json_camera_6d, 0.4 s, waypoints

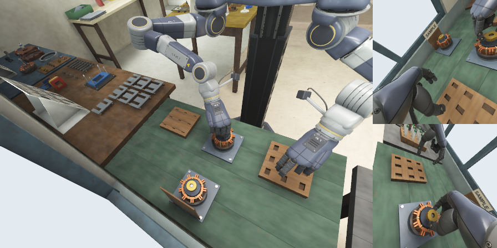R 142 28 653, 17 62 77, 27 72 -64, 15, tips 12 26 125, 16 68 126, 7 44 69, -9 41 62, -21 40 56. L 319 120 510, 17 61 77, 83 -51 22, 64, tips 15 -7 124, 23 -86 125, 6 -86 125, -10 -40 66, -21 -39 60. Base. Camera 1441, -17 -62 -77
{"right": {"position": [0.142, 0.028, 0.653], "rotation": [0.948, -0.314, 0.043, 0.268, 0.723, -0.637], "gripper": 0.015, "thumb": [0.012, 0.026, 0.125], "index": [0.016, 0.068, 0.126], "middle": [0.007, 0.044, 0.069], "ring": [-0.009, 0.041, 0.062], "little": [-0.021, 0.040, 0.056]}, "left": {"position": [0.319, 0.120, 0.510], "rotation": [-0.530, -0.601, 0.598, 0.830, -0.511, 0.223], "gripper": 0.064, "thumb": [0.015, -0.007, 0.124], "index": [0.023, -0.086, 0.125], "middle": [0.006, -0.086, 0.125], "ring": [-0.010, -0.040, 0.066], "little": [-0.021, -0.039, 0.060]}, "base": [0.000, 0.000, 0.000]}

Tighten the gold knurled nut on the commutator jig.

{"right": {"position": [0.142, 0.027, 0.653], "rotation": [0.948, -0.314, 0.043, 0.268, 0.723, -0.637], "gripper": 0.023, "thumb": [0.016, 0.021, 0.125], "index": [0.014, 0.073, 0.126], "middle": [0.007, 0.044, 0.068], "ring": [-0.009, 0.041, 0.062], "little": [-0.021, 0.040, 0.055]}, "left": {"position": [0.320, 0.120, 0.510], "rotation": [-0.530, -0.601, 0.598, 0.830, -0.511, 0.223], "gripper": 0.064, "thumb": [0.015, -0.008, 0.124], "index": [0.023, -0.087, 0.125], "middle": [0.006, -0.087, 0.125], "ring": [-0.010, -0.040, 0.065], "little": [-0.021, -0.039, 0.060]}, "base": [0.000, 0.000, 0.000]}
